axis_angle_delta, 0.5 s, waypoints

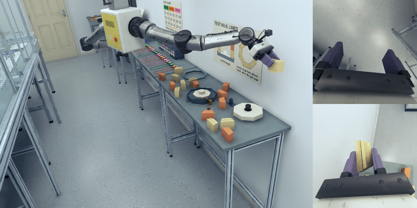R 260 -1029 1201, 5 -83 -56, -100 -6 0, 32. L 170 523 882, 0 0 -100, 50 -87 0, 94. Base. Camera -731 -1692 1636, 42 77 -48, 84 -53 -12

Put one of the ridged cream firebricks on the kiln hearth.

right position: 0.7 17.0 -7.8; rotation: 0.18 0.02 0.98 9.8; gripper: 2.2
left position: 0.0 0.0 0.0
base: 0.0 0.0 0.0
